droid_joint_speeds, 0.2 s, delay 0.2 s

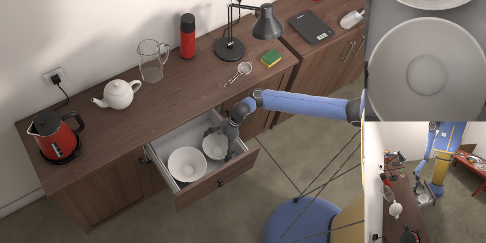R joints -3 9 2 88 -53 -55 95, 630 -205 658, 29 30 -91, 71 -70 -1, 141, tips 0 -78 178, 15 84 178, -15 87 179. Torso joints 940. Camera 605 650 2310, 12 -50 -86, -97 -23 0

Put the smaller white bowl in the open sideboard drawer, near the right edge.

[0.00, 0.01, -0.02, -0.05, 0.06, 0.03, -0.05, 0.17, 0.000, 0.000, 0.000, 0.000, 0.000, 0.000, 0.000, 0.000, 0.000, 0.000]
